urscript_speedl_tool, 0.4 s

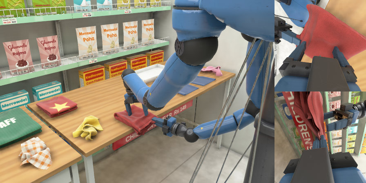R 89 648 1094, -77 0 64, 0 -100 0, 6. L -4 619 1125, 21 97 -11, -87 24 42, 94. Base. Camera 1454, -1 40 92, 100 1 0

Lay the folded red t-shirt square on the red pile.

speedl(in_tool([0.000, -0.002, 0.000, 0.00, 0.00, 0.00]), a=5) # right
rq_move(245) # right
speedl(in_tool([0.005, -0.006, -0.016, -0.06, 0.01, 0.11]), a=5) # left
rq_move(1) # left
set_base([0.000, 0.000, 0.000])
